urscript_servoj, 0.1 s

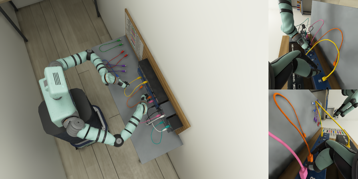R joints 57 52 -48 80 100 -43 -70, 646 -192 969, 71 -1 -71, 1 100 0, 14, tips 13 22 104, 13 59 105, 5 37 60. L joints 69 30 -59 108 50 -87 28, 529 -21 1027, 66 26 -71, -36 93 0, 0, tips 13 -32 105, 14 -47 106, 5 -37 62. Torso joints 282. Base. Camera 287 -607 2576, 16 31 -94, 91 -42 2
servoj([0.9881, 0.9061, -0.8385, 1.3947, 1.7402, -0.7494, -1.2170]) # right
rq_move(212) # right
set_thumb([0.013, 0.022, 0.104]) # right
set_index([0.013, 0.059, 0.105]) # right
set_middle([0.005, 0.037, 0.060]) # right
servoj([1.2081, 0.5287, -1.0345, 1.8872, 0.8742, -1.5175, 0.4846]) # left
rq_move(255) # left
set_thumb([0.013, -0.032, 0.105]) # left
set_index([0.014, -0.047, 0.106]) # left
set_middle([0.005, -0.037, 0.062]) # left
set_torso([0.282])
set_base([0.000, 0.000, 0.0000])

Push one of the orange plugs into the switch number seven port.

servoj([0.9931, 0.9202, -0.8471, 1.4111, 1.7418, -0.7455, -1.2042]) # right
rq_move(208) # right
set_thumb([0.013, 0.020, 0.104]) # right
set_index([0.013, 0.058, 0.105]) # right
set_middle([0.005, 0.036, 0.062]) # right
servoj([1.2069, 0.5284, -1.0354, 1.8864, 0.8725, -1.5161, 0.4843]) # left
set_middle([0.005, -0.037, 0.063]) # left
set_base([0.000, 0.000, 0.0004])
